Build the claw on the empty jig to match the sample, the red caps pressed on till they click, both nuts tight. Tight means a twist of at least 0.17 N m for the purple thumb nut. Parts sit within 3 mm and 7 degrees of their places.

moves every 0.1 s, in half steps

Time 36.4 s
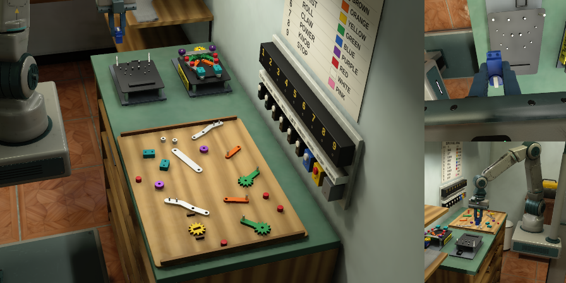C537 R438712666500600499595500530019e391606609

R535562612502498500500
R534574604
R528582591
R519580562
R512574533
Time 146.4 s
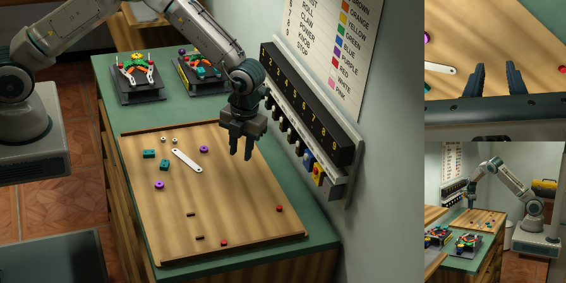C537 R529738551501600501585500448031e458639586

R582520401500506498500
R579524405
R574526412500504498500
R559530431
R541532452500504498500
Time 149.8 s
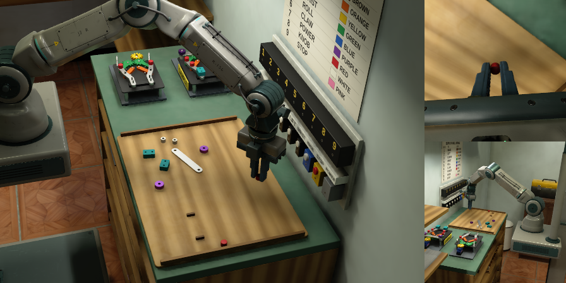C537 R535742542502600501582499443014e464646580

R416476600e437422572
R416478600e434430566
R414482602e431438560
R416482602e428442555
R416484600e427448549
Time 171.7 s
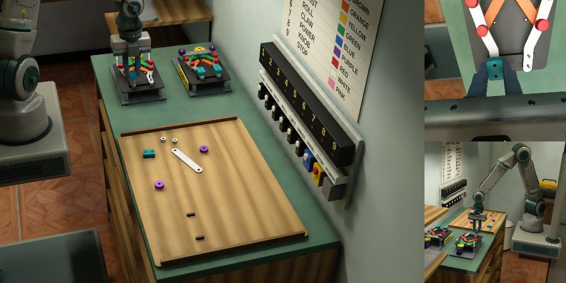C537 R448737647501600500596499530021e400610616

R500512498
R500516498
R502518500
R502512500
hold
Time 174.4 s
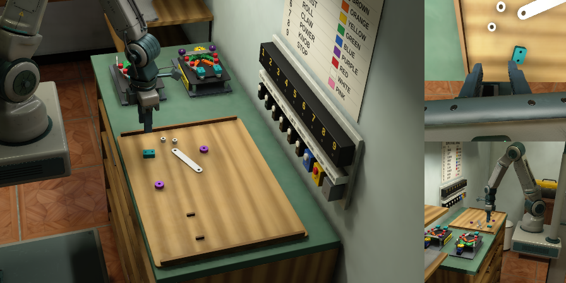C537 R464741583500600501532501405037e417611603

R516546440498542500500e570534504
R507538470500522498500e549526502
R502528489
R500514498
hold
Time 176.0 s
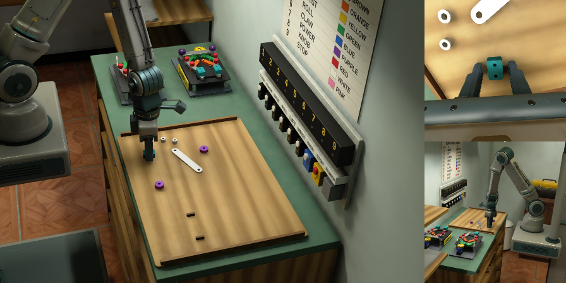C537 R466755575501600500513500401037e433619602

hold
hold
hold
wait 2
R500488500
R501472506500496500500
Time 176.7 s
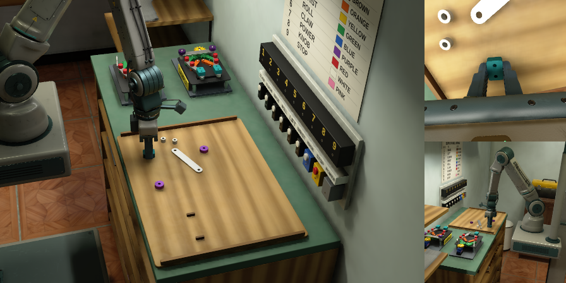C537 R467754574501600500513500401021e432619602

R498452527500482500500
R497440551500466500500
R492438583500446500500
R490446607500430500500
R490456619500420500500e432480516
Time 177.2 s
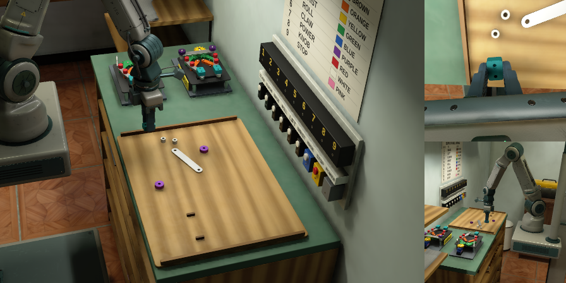C537 R465740591501600500548500412021e414610605

R491464623500418502500
R491470625500416502500
R491474627500416500500
R491478627500416500500
R489484628502416500500
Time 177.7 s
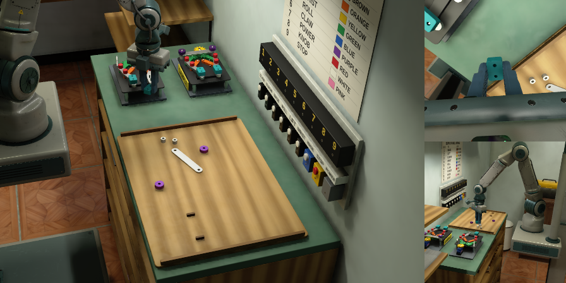C537 R463732624500600500595500470021e404609610

R490492619502420500500e498514533
R492500607502428500500e500518538
R492510587500444500500
R496518560500462500500
R499522531502480500500
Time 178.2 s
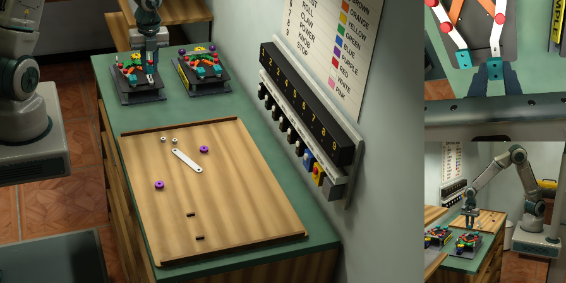C537 R461733649500600499596500527021e405613619

R502520510
R500514500
hold
hold
hold
R500502500
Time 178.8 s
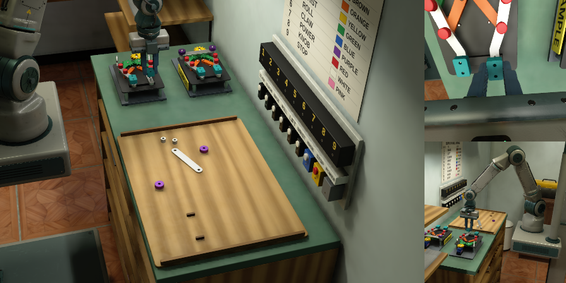C537 R461736651500600501595499530021e407614620

R500506500498500500500
R500510500
R500512500
R500516498
R500518498
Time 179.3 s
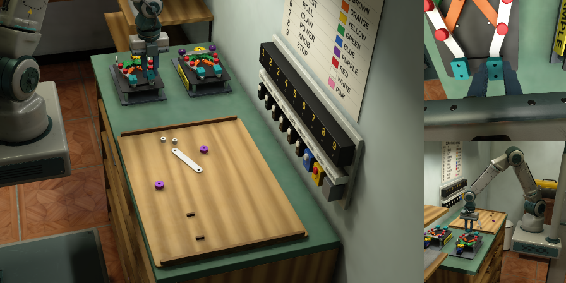C537 R461738651500600500595500530021e408616622

R500514500
hold
hold
R502500500500500500514
R502500500500500500510
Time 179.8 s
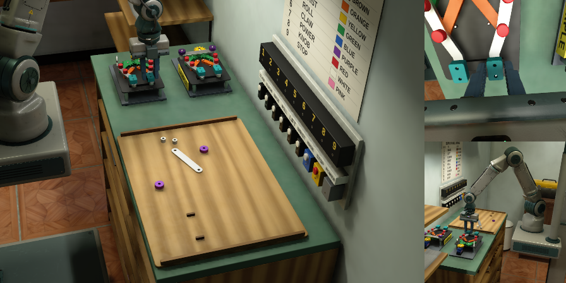C537 R461740651500600500595500530035e409616622

R500498500
R500486500
R500474498500502500500
R502466487500508500500
R506466475500518500500
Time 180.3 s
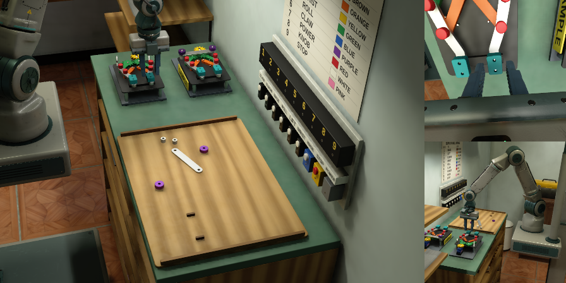C537 R462736650500600500596500528031e407614620

R515474443500540500500
R521486409500562500503
R527498384500578500500e504488473
R531508373500586500496e513496482
R531518373500588500500
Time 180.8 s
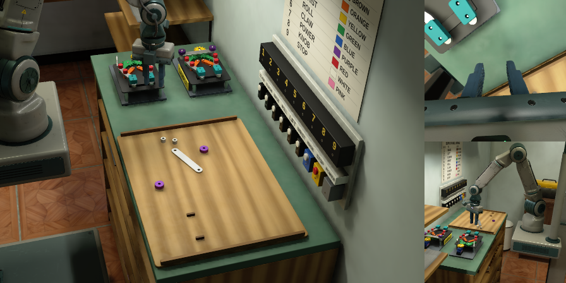C537 R467733626500600500596500472030e407611613

R531524373500588500500
R529534375500586500500
R529542383498580500500
R523548407498564500500e562530508
R515552435500546500500e558532508
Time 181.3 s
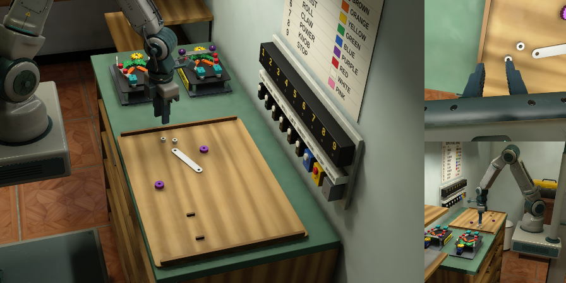C537 R474742595500600500553500415030e420615611

R506544466500524500500e545526504
R502532487
R500516500
hold
hold
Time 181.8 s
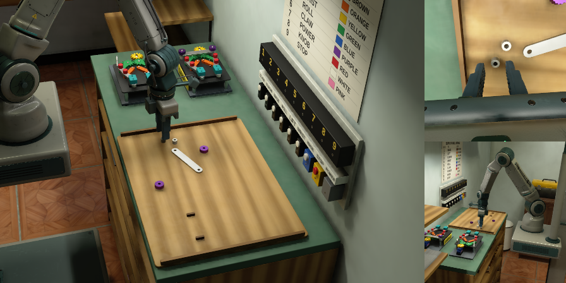C537 R475750591500600500543500410030e428619611

hold
hold
R500510500
R500522500
R500526500
R500520500
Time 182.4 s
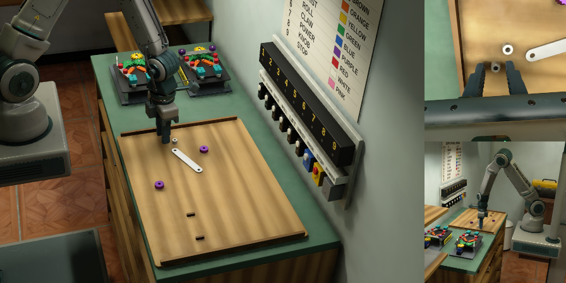C537 R475754591500600500544500410030e430621611

R500510498
hold
R500500500
R500500500500500498470
hold
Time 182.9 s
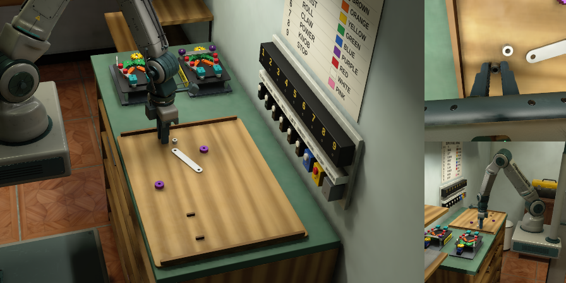C537 R475755591501600500544500410013e431622611

R500500500
hold
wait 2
R500486500
R499470506
R493450530
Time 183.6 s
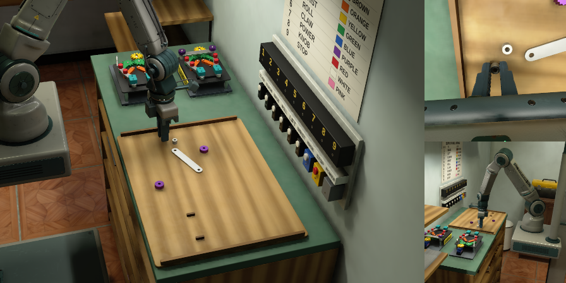C537 R475752591501600500544500410013e429620611

R488440559
R483442590e421478534
R478448611e422486540
R475458624500500502500e427492539
R473464628
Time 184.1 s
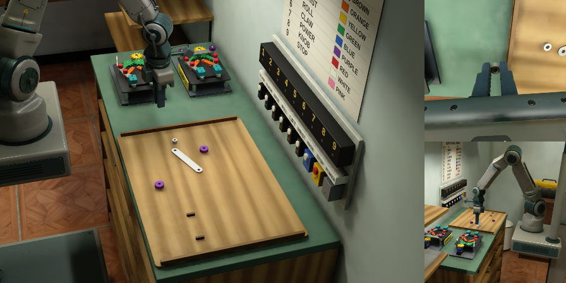C537 R471737615501600500544500410013e409615619

R474470630
R474474630
R474478630e456516542
R474482630e461524547
R474486632e466528548
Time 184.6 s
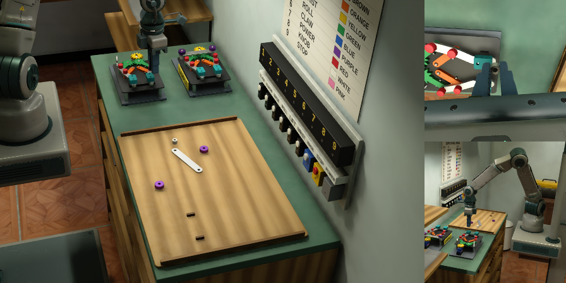C537 R464731650500600500543500410013e397618629

R474490630e474532547
R476494624e480536548
R478500611
R483510588
R488516563
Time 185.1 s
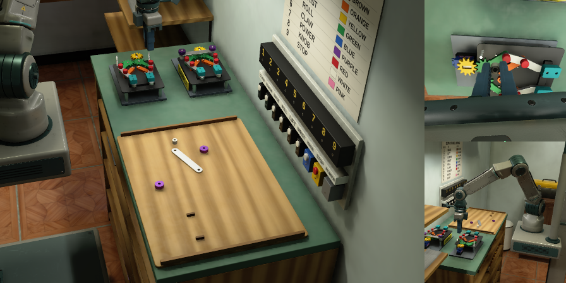C537 R458730680500600500543500410013e392627642

R494520534
R498522511
R500514500
hold
hold
hold
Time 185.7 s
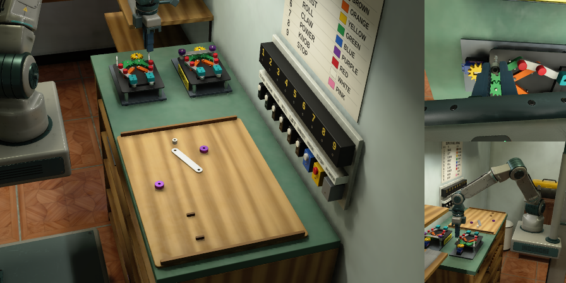C537 R457734684500600501544500410013e393630644

hold
R502504500
R502508500
R500512500
R500514498
R500524498
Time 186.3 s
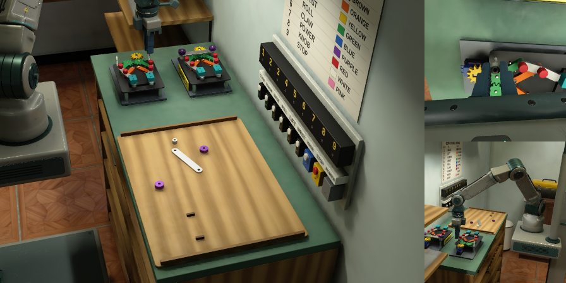C537 R457736684500600500544500410013e393631645

R500536500
R500538500
R500530500e500518514
R500516500e498512511
hold
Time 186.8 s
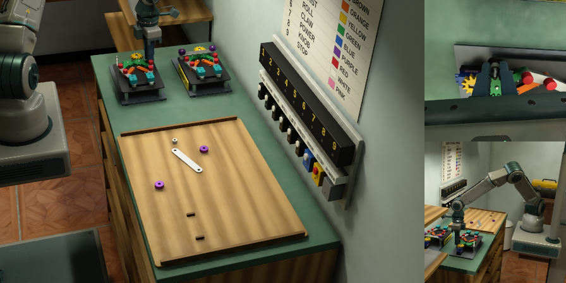C537 R458744684500600500543500410013e394635648

hold
hold
R500500500500500500514
R500500500500500500506
hold
hold
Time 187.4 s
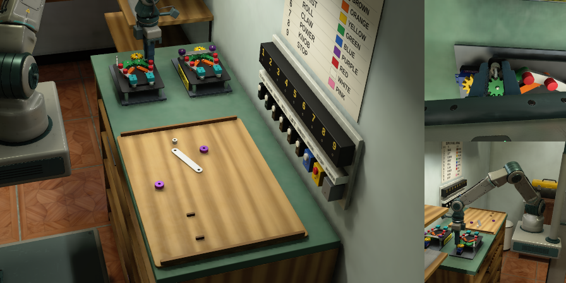C537 R458744684500600500544500410019e394635648

R500492498
R500478498
R500464500
R500454500
R506454485
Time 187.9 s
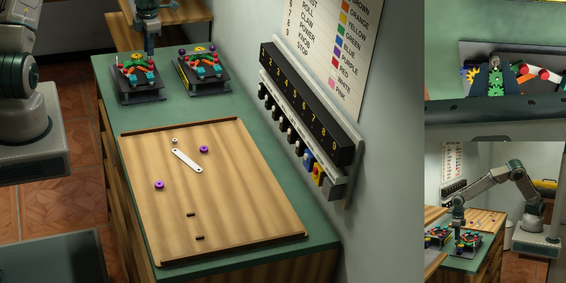C537 R457736684500600501544500410019e393632646

R511464460500502500500
R522478425500504500504
R531486395500504500500e515464459
R536494376500506500500e521466456
R537500370e529468456
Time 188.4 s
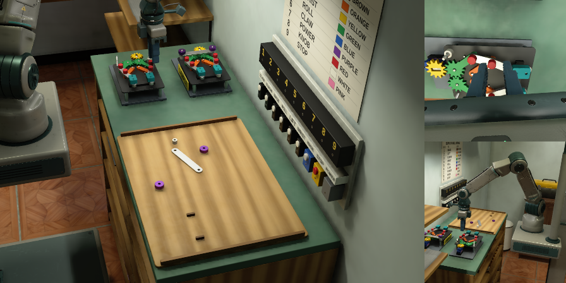C537 R464732660501600501540501408023e396623636

R536504368498506500503e535472455
R536508368498506500500e540478459
R537512370500506500500e544484460
R537514370500504500500e549488463
R537518370498504500500e553494465
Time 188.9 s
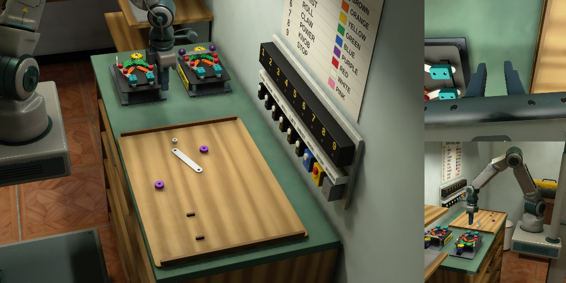C537 R473735626500600501536501407026e406617625

R537522370498506500500e559500466
R537526372500506500505e563506465
R536532376500506500500
R530538393
R522544417498502500497
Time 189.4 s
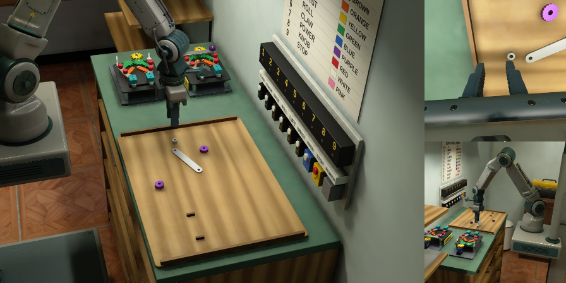C537 R482743595500600501532501405031e424619615

R513540447498502498500
R506534477
R501522494
R500512500
hold
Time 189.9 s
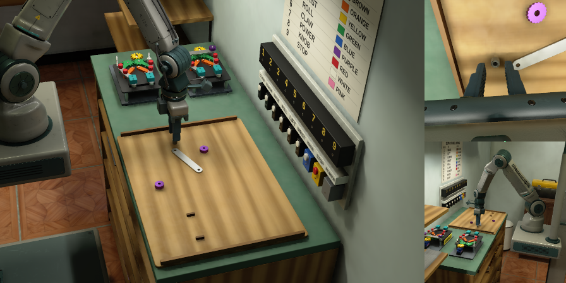C537 R483750590500600500532500405028e431623613

hold
hold
R500510500
R500522500
R500524500
R500520500
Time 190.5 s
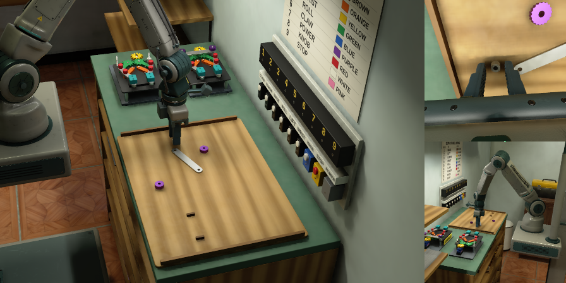C537 R483754590501600500531500405028e434625613

hold
R500504500
hold
R500500500500500500472
hold
